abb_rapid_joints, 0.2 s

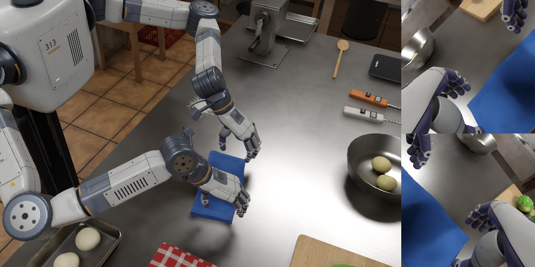R joints 55 33 -53 92 -133 71 -158, 639 -128 55, 0 0 -100, 91 41 0, 64, tips 15 7 124, 21 86 125, 4 86 125, -13 87 122, -28 88 109. L joints 77 29 -87 96 45 -71 66, 611 55 53, 0 0 -100, -99 14 1, 64, tips 15 -7 125, 21 -86 125, 4 -86 125, -12 -86 122, -28 -88 109. Torso joints 711. Base. Camera 801 -682 844, -27 67 -69, 92 39 1
T_ROB_R: MoveAbsJ [55.2,32.6,-52.6,92.0,-132.9,71.0,-158.0], vmax, fine, tool0;
T_ROB_R: g_MoveTo 63.8;
T_ROB_R: Set_thumb [15.2,7.4,124.2];
T_ROB_R: Set_index [21.1,86.1,125.1];
T_ROB_R: Set_middle [4.3,86.3,125.1];
T_ROB_R: Set_ring [-12.8,86.6,121.9];
T_ROB_R: Set_little [-27.6,88.2,109.2];
T_ROB_L: MoveAbsJ [77.2,28.9,-87.0,96.5,45.4,-70.6,65.6], vmax, fine, tool0;
T_ROB_L: g_MoveTo 64.0;
T_ROB_L: Set_thumb [14.7,-7.1,124.6];
T_ROB_L: Set_index [20.6,-86.1,124.9];
T_ROB_L: Set_middle [3.9,-86.2,125.3];
T_ROB_L: Set_ring [-12.3,-86.2,121.7];
T_ROB_L: Set_little [-27.7,-88.4,108.9];
Set_torso [710.5];
Set_base [0.0,0.0,0.0];

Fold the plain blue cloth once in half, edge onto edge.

T_ROB_R: MoveAbsJ [57.9,33.3,-49.9,93.6,-130.1,75.6,-159.0], vmax, fine, tool0;
T_ROB_R: Set_thumb [15.4,6.8,124.0];
T_ROB_R: Set_index [21.1,86.2,125.0];
T_ROB_R: Set_middle [4.4,87.2,125.1];
T_ROB_R: Set_ring [-12.8,86.7,121.8];
T_ROB_L: MoveAbsJ [81.3,30.8,-85.6,98.9,49.9,-73.3,64.1], vmax, fine, tool0;
T_ROB_L: g_MoveTo 64.4;
T_ROB_L: Set_thumb [14.7,-7.2,124.7];
T_ROB_L: Set_index [20.5,-86.1,124.9];
T_ROB_L: Set_middle [4.0,-86.3,125.3];
T_ROB_L: Set_ring [-12.2,-86.3,121.7];
T_ROB_L: Set_little [-28.3,-87.6,109.3];
Set_base [0.0,0.2,0.0];
